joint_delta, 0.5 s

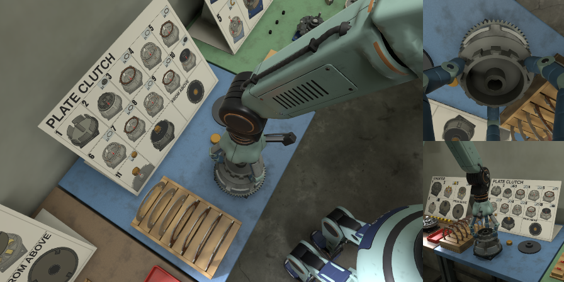R joints -22 21 118 -6 33 -83, 378 157 108, 0 0 -100, -33 94 0, 79, tips 0 -46 146, 43 25 147, -41 23 146. Torso joints 275. Base. Camera 219 334 747, 34 -22 -91, -64 -77 -6

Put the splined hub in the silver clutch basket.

R503514497506490489485t500522495i470484492m528483492
